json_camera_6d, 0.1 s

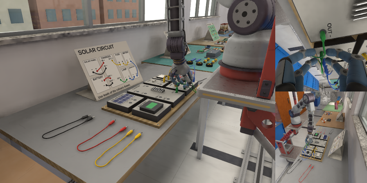R 251 -36 1098, 27 76 60, -72 -26 65, 22, tips 18 -20 131, 18 18 128, -18 18 147, -18 -18 147. Base. Camera 451, -1 -93 -37
{"arm": {"position": [0.251, -0.036, 1.098], "rotation": [-0.643, 0.603, -0.472, -0.717, -0.257, 0.649], "gripper": 0.022, "thumb": [0.018, -0.020, 0.131], "index": [0.018, 0.018, 0.128], "middle": [-0.018, 0.018, 0.147], "ring": [-0.018, -0.018, 0.147]}, "base": [0.000, 0.000, 0.000]}

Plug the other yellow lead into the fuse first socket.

{"arm": {"position": [0.249, -0.045, 1.094], "rotation": [-0.643, 0.603, -0.472, -0.717, -0.257, 0.649], "gripper": 0.022, "thumb": [0.018, -0.020, 0.130], "index": [0.018, 0.017, 0.128], "middle": [-0.018, 0.018, 0.146], "ring": [-0.018, -0.018, 0.146]}, "base": [0.000, 0.000, 0.000]}
